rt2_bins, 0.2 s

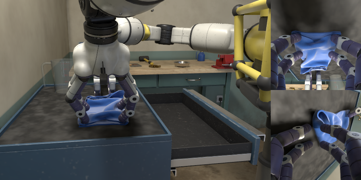R 684 5 996, -22 65 -73, -23 69 68, 25, tips 30 -25 234, 29 25 234, -29 24 234, -29 -22 234. L 616 252 998, 11 -35 -93, 95 30 0, 85, tips 29 55 235, 29 -55 235, -29 -55 235, -29 55 235. Camera 404 945 1242, 16 -96 -24, -99 -16 0

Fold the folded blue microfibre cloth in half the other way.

0 128 128 128 128 128 128 220 128 127 128 128 129 128 128 129 128 128 125 128 128 128 128 128 128 128 145 128 128 128 128 128 128 128 128 128 128 128 128
